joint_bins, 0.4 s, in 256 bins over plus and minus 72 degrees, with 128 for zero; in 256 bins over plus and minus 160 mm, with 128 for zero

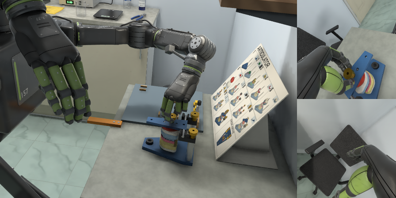R joints 148 61 -96 114 -84 114 -105, 357 -310 379, 0 0 -100, 86 -51 0, 96, tips 15 -12 123, 21 106 124, 4 106 125, -13 107 122, -28 104 102. L joints 89 28 -79 69 121 -87 -71, 509 86 132, 0 -1 -100, 40 92 -1, 22, tips 15 -28 124, 24 -65 125, 6 -65 125, -10 -43 56, -22 -42 51. Torso joints 385. Base. Camera 583 -727 645, -16 85 -49, 97 22 7

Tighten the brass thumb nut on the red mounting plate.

128 128 128 128 128 128 128 255 128 128 128 128 128 128 128 128 128 128 128 128 128 128 128 128 132 128 134 126 135 138 76 128 134 129 128 124 128 128 124 129 128 128 128 128 128 128 128 128 128 128
